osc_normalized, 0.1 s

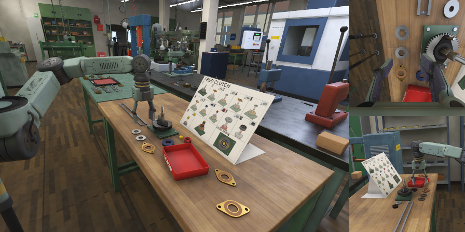R 662 151 964, 0 -1 -100, 100 6 0, 68. Base. Camera 406 -575 1304, 46 80 -39, 87 -49 4

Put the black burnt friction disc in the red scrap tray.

[0.091, 0.021, 0.113, 0.000, 0.000, 0.000, -0.14, 0.000, 0.000, 0.000]
